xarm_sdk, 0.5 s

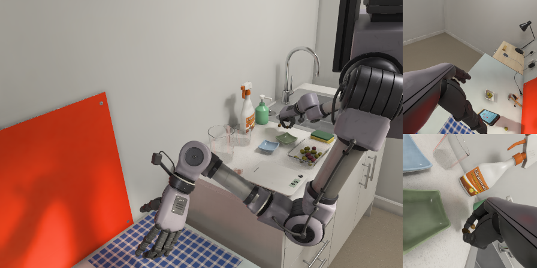R 330 -670 44, 1 -39 -92, 98 -17 9, 1, tips 14 33 124, 21 55 126, 5 43 66, -12 40 58, -27 38 54. L 504 412 267, 72 10 -69, 43 -84 32, 96, tips 15 12 123, 26 -105 124, 5 -106 125, -16 -106 122, -40 -102 103. Base. Camera 99 924 851, 36 -81 -47, -93 -37 -7
right.set_servo_cartesian([330.4, -669.9, 43.9, 174.6, 22.6, 77.8])
right.set_gripper_position(12)
right.move_thumb(13.7, 33.0, 124.3)
right.move_index(21.1, 55.2, 125.7)
right.move_middle(5.0, 43.5, 66.2)
right.move_ring(-11.5, 40.4, 58.0)
right.move_little(-27.3, 38.2, 53.8)
left.set_servo_cartesian([504.0, 412.2, 267.4, 154.9, -40.5, 44.0])
left.set_gripper_position(850)
left.move_thumb(15.0, 12.0, 123.1)
left.move_index(25.9, -105.4, 124.4)
left.move_middle(5.0, -106.2, 125.3)
left.move_ring(-16.1, -106.3, 121.7)
left.move_little(-39.7, -102.0, 103.2)
base.move(0.0, 0.0, 0.0)

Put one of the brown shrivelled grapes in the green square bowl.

right.set_servo_cartesian([319.5, -592.9, 76.6, 174.9, 21.2, 83.5])
right.set_gripper_position(4)
right.move_thumb(16.6, 42.3, 121.6)
right.move_index(20.2, 44.6, 121.9)
right.move_middle(5.0, 44.5, 64.2)
right.move_ring(-11.5, 42.4, 57.0)
right.move_little(-27.5, 40.1, 51.3)
left.set_servo_cartesian([503.8, 411.9, 267.1, 154.9, -40.5, 44.0])
